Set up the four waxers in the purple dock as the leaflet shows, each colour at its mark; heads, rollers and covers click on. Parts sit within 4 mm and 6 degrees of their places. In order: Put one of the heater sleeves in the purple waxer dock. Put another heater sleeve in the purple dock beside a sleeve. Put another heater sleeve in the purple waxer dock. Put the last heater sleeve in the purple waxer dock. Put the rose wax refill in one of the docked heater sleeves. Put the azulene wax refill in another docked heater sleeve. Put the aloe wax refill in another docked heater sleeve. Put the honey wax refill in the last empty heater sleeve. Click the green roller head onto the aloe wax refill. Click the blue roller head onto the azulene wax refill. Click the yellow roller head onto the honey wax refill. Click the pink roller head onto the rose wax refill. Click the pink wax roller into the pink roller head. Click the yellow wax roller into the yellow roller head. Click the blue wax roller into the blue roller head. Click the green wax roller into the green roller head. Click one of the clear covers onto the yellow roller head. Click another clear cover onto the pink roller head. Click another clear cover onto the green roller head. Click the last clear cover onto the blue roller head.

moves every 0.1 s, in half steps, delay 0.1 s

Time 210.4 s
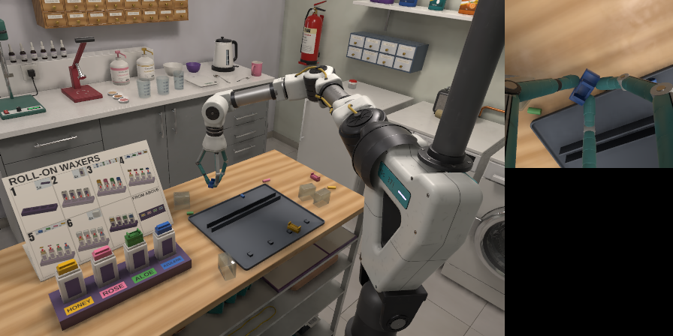C529 R474680540499600500598501480020t500481699i512508698m488508698e561581537

R490412416500506497500e494508500
R484430407500514500500
R476450398500522500500
R473466387500528500500
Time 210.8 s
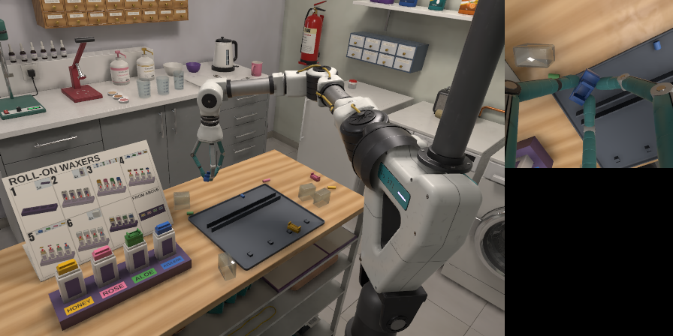C529 R471666525499600501597501475020t500481699i512508698m488508698e561581537

R470472384500532500500
R468476383501534501500
R467476384501534501500e433518482
R468476383500534500500e427516480
